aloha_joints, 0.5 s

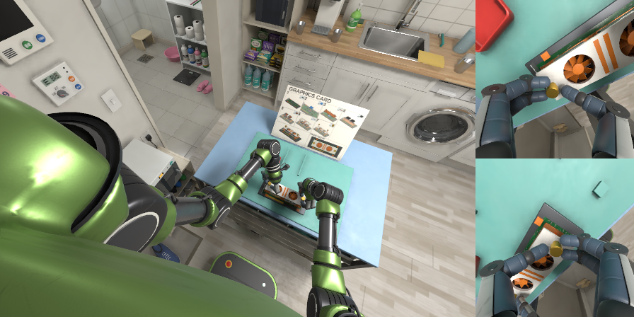R joints -13 3 88 21 -56 147, 521 -89 73, -2 0 -100, -77 -64 1, 15, tips 0 -17 130, 12 15 131, -12 15 131. L joints -11 17 69 36 -103 65, 519 75 74, 1 0 -100, -62 -79 -1, 15, tips 0 17 130, 12 -15 131, -12 -16 131. Torso joints 825. Base. Camera 95 32 956, 47 24 -85, 46 -89 0
[-0.187, 0.300, 1.201, 0.624, -1.805, 1.139, 0.12, 0.000, 0.017, 0.130, 0.012, -0.015, 0.131, -0.012, -0.016, 0.131, -0.220, 0.046, 1.530, 0.363, -0.981, 2.557, 0.12, 0.000, -0.017, 0.130, 0.012, 0.015, 0.131, -0.012, 0.015, 0.131, 0.825, 0.000, 0.000, 0.000]

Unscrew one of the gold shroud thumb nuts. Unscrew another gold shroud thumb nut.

[-0.170, 0.201, 1.337, 0.696, -1.520, 1.575, 0.00, 0.000, 0.008, 0.126, 0.012, -0.007, 0.128, -0.012, -0.008, 0.127, -0.162, 0.110, 1.452, 0.631, -1.251, 1.964, 0.00, 0.000, -0.008, 0.126, 0.012, 0.008, 0.128, -0.012, 0.008, 0.128, 0.825, 0.000, 0.000, 0.000]
